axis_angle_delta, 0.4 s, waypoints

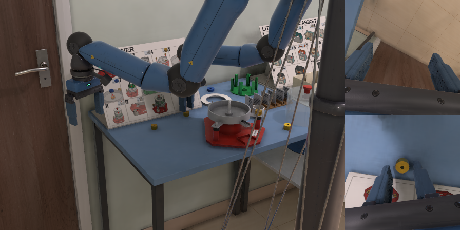R 500 -101 38, 0 -1 -100, -1 100 -1, 36. L 499 397 177, 0 0 -100, 0 100 0, 94. Base. Camera -515 1176 749, 59 -69 -42, -76 -65 -1

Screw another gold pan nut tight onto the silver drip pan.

right position: 0.0 0.0 -2.4; rotation: 0.64 0.35 -0.69 0.7
left position: 0.0 0.0 0.0
base: 0.0 0.0 0.0
